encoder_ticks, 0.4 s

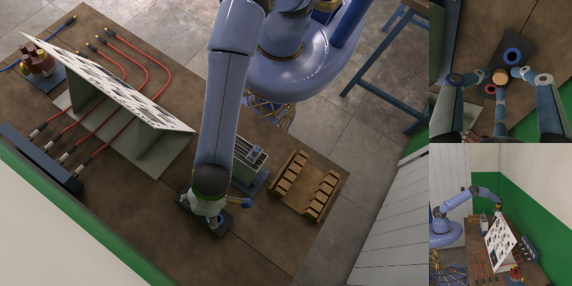R joints 3 53 26 78 -25 55 33, 604 120 857, 0 0 -100, 100 -7 0, 43, tips 0 -30 147, 26 15 147, -25 15 146. Torso joints 531. Base. Camera 758 193 1629, -37 -19 -91, -58 81 7
2085,2649,2343,2940,1760,2670,2420,43,0,-30,147,26,15,147,-25,15,146,531,0,0,2048

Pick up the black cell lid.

2084,2657,2340,2939,1758,2661,2419,43,0,-30,147,26,15,147,-25,14,146,531,0,0,2048
